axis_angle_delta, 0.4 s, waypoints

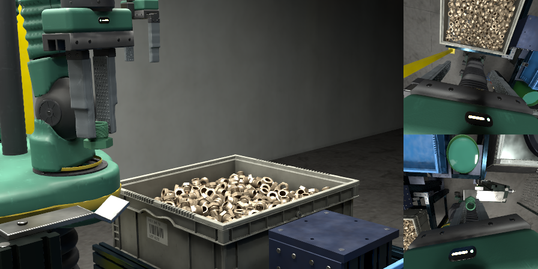R -33 -491 549, 1 0 -100, -95 -32 -1, 26. L 418 118 602, 0 0 -100, 0 -100 0, 110. Camera -356 -1121 661, 60 78 -18, 79 -62 -3

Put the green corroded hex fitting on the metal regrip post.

right position: 0.2 0.3 -6.0; rotation: -0.17 0.99 0.04 0.4; gripper: 0.0
left position: 0.0 0.0 0.0; rotation: -0.87 -0.49 0.07 0.1
